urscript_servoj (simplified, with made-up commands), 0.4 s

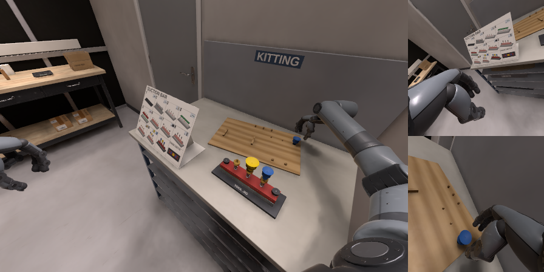R joints 25 71 -8 58 72 -58 -5, 572 -701 940, 0 1 -100, 96 -28 0, 50, tips 17 14 124, 27 80 125, 6 80 125, -13 40 67. L joints 75 126 -59 142 105 -51 25, 451 300 1129, 0 0 -100, -96 29 0, 32, tips 17 -22 124, 26 -71 124, 6 -71 124, -13 -40 67. Torso joints 645. Base. Head -17 38. Camera 133 -25 1412, 75 -23 -62, -29 -96 0
right: servoj([0.4349, 1.2442, -0.1480, 1.0083, 1.2487, -1.0132, -0.0805])
right: rq_move(123)
right: set_thumb([0.017, 0.014, 0.124])
right: set_index([0.027, 0.080, 0.125])
right: set_middle([0.006, 0.080, 0.125])
right: set_ring([-0.013, 0.040, 0.067])
left: servoj([1.3064, 2.2001, -1.0368, 2.4833, 1.8394, -0.8912, 0.4282])
left: rq_move(169)
left: set_thumb([0.017, -0.022, 0.124])
left: set_index([0.026, -0.071, 0.124])
left: set_middle([0.006, -0.071, 0.124])
left: set_ring([-0.013, -0.040, 0.067])
set_torso([0.645])
set_base([0.000, 0.000, 0.0000])
set_head([-0.2945, 0.6713])

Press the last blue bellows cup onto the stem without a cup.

right: servoj([0.4553, 1.2176, -0.1822, 0.9779, 1.1886, -0.9798, -0.0127])
right: set_index([0.026, 0.080, 0.125])
right: set_ring([-0.013, 0.040, 0.066])
left: rq_move(170)
left: set_ring([-0.013, -0.040, 0.066])
set_base([0.000, 0.000, 0.0005])
